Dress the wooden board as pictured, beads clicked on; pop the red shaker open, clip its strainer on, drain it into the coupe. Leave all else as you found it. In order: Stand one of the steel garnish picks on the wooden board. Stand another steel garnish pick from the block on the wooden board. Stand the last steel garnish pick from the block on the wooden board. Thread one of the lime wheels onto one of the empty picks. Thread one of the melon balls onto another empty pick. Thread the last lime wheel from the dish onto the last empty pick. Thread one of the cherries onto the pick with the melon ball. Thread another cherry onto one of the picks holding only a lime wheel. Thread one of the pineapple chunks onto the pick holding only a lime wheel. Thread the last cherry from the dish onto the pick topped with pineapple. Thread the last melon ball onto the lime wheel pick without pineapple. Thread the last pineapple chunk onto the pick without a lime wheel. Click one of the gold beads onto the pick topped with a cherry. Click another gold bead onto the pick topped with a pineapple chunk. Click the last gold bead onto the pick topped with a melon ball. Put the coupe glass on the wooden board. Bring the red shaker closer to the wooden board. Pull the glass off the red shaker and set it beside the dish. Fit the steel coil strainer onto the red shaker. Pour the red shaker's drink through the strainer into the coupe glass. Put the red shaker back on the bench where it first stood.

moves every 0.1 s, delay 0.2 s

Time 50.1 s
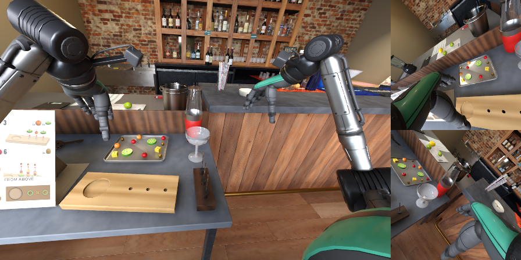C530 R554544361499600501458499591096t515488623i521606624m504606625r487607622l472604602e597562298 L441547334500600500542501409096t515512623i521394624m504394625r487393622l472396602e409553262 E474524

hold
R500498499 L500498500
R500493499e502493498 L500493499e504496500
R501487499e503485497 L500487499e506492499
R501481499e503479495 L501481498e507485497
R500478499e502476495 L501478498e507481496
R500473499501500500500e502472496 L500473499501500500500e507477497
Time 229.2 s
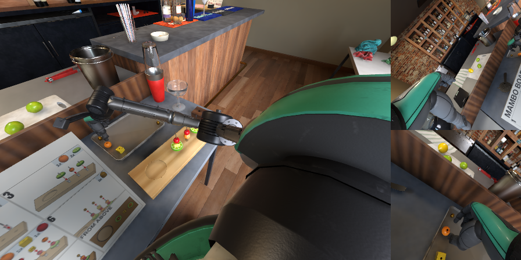C547 R409609339497600493418501557018t515523624i515570625m507543574r490540566l479539559e515576322 L368513215468593519541531414096t515512623i521394624m504394625r487393622l472396602e429522126 E457546

R500522499
R500516500501500500500
R500508500
hold
hold
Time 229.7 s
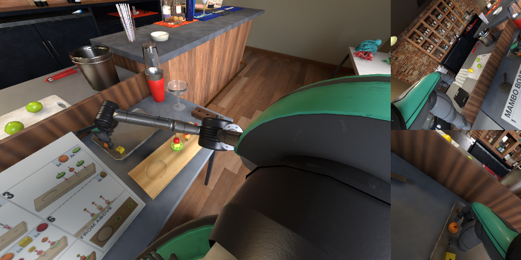C547 R409619338497600494418501557023t515520624i515573625m507543574r490540566l479539559e516580320 L368513215468593519541531414096t515512623i521394624m504394625r487393622l472396602e429522126 E457546

hold
Rt500505500i500495500
hold
Ri500495500
Rt500503500i500495500
Rt500503500i500495500
Rt500503500i500495500
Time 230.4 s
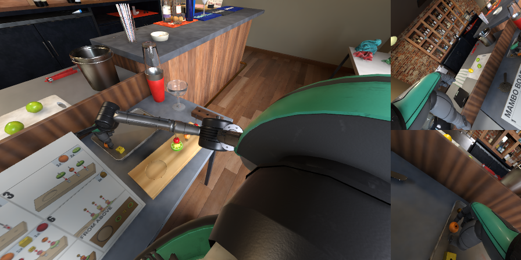C547 R409620338497600494418500557016t515525624i515569625m507543574r490540566l479539559e516580319 L368513215468593519541531414096t515512623i521394624m504394625r487393622l472396602e429522126 E457546

Rt500503500i500495500
Rt500501500i500498500
Rt501505499i501494498m500500499r500500499l500500499
Rt501507499i501493498m500500497r500500497l500500497
Rt501508498i501492498
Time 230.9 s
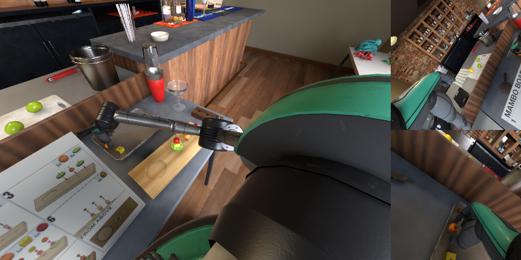C547 R409620338496600494418500557012t515527624i515564626m507543574r490540566l479539559e516580319 L368513215468593519541531414096t515512623i521394624m504394625r487393622l472396602e429522126 E457546

Rm500500497r500500497l501500497
Rm500500497r500500497l501501498
Rm500500497l501501498
Rm500500497r500500497l500500498
R500495500
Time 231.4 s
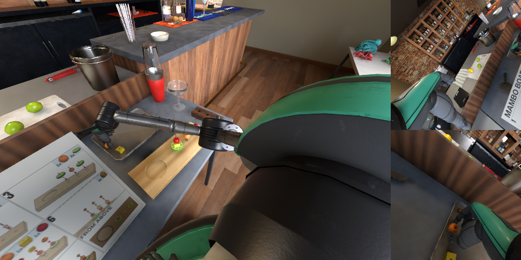C547 R409620338497600494418500557011t515528624i515563625m507543570r491540561l479539555e516580319 L368513215468593519541531414096t515512623i521394624m504394625r487393622l472396602e429522126 E457546

R500486500i501493498m500500497r499501498l500501498
R500477500
R501472500500499500500
R504465502500497500500t500507499m499501499r500502499
R508457504500495500500e504484514
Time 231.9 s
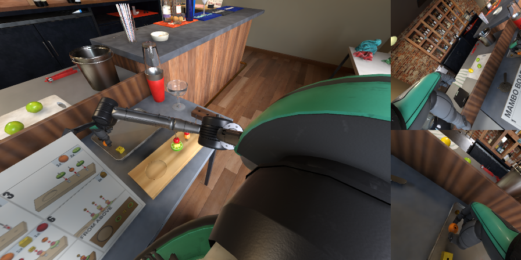C547 R409613338496600494418500557011t515528624i515563625m507544565r490541558l479541553e516578321 L368513215468593519541531414096t515512623i521394624m504394625r487393622l472396602e429522126 E457546

R516454507499492500500
R525458510499488500500
R534466513500485500500
R542475516500482500500
R547483517499481499500
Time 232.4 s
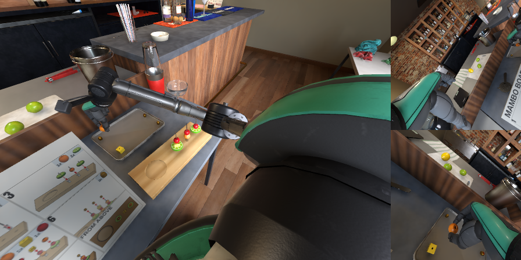C547 R416593341497600494412500547011t515527624i515563625m506544565r490542557l479541552e520572327 L368513215469593519541531414096t515512623i521394624m504394625r487393622l472396602e429522126 E457546

R550488517499481499500
R552492514499481500500
R554494512499481500500
R555496509499482499500
R555498508499482499500
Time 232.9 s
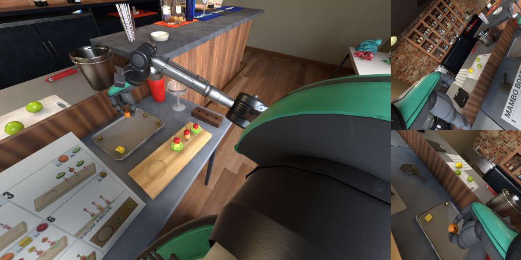C547 R440584349499600494401500516011t515527624i515563625m506545565r490542557l479541552e541568332 L368513215468593519541531414096t515512623i521394624m504394625r487393622l472396602e429522126 E457546

R555499507499482500500
R555498506499482500500
R554497506499481499500
R553497506499481499500
R552498506499481499500
